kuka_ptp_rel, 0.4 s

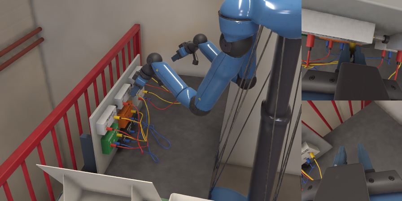R joints 28 -16 136 0 -72 0, 427 -403 312, 66 -35 -66, -47 -88 0, 28. L joints -34 17 99 -17 -90 30, 563 -27 273, 52 1 -86, 1 -100 -1, 12. Torso joints 806. Base. Camera 32 1381 1157, 25 -81 -53, -96 -28 -3

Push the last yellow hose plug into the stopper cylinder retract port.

R: PTP_REL {A1 -0.14, A2 0.32, A3 -0.40, A4 -0.13, A5 -0.03, A6 0.11}
L: PTP_REL {A1 0.49, A2 1.24, A3 -2.02, A4 0.25, A5 0.78, A6 -0.21}
L: GRIP(0.2)
